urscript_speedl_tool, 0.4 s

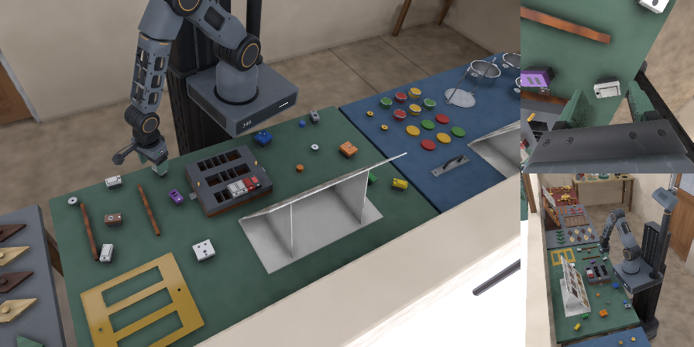R -281 852 709, 0 100 0, -82 0 58, 64. Base. Camera 919, 5 78 63, 100 -6 0

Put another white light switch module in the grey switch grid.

speedl(in_tool([-0.001, -0.002, 0.014, 0.00, -0.01, -0.02]), a=5)
rq_move(82)
set_base([0.000, 0.000, 0.000])
